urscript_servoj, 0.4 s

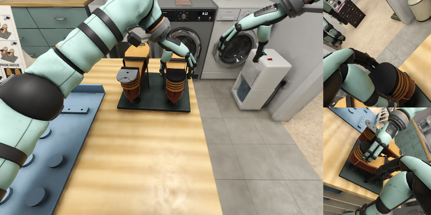R joints 97 66 -39 81 141 -106 8, 606 -202 216, 0 1 -100, 37 93 1, 71, tips 13 -3 104, 17 80 105, 4 81 105. L joints 106 27 -43 57 130 -105 -8, 616 -45 150, 0 0 -100, 8 100 0, 67, tips 13 1 104, 18 -79 105, 3 -79 105. Torso joints 105. Base. Head 0 29. Camera 257 -1 398, 67 0 -74, 0 -100 0
servoj([1.6946, 1.1496, -0.6808, 1.4124, 2.4543, -1.8539, 0.1352]) # right
rq_move(31) # right
set_thumb([0.013, -0.003, 0.104]) # right
set_index([0.017, 0.080, 0.105]) # right
set_middle([0.004, 0.081, 0.105]) # right
servoj([1.8450, 0.4637, -0.7566, 0.9930, 2.2752, -1.8337, -0.1448]) # left
rq_move(44) # left
set_thumb([0.013, 0.001, 0.104]) # left
set_index([0.018, -0.079, 0.105]) # left
set_middle([0.003, -0.079, 0.105]) # left
set_torso([0.105])
set_base([0.000, 0.000, 0.0000])
set_head([-0.0011, 0.4986])

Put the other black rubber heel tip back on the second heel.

set_thumb([0.013, -0.002, 0.104]) # right
set_middle([0.004, 0.080, 0.105]) # right
servoj([1.8554, 0.4666, -0.7570, 0.9962, 2.2713, -1.8324, -0.1335]) # left
rq_move(43) # left
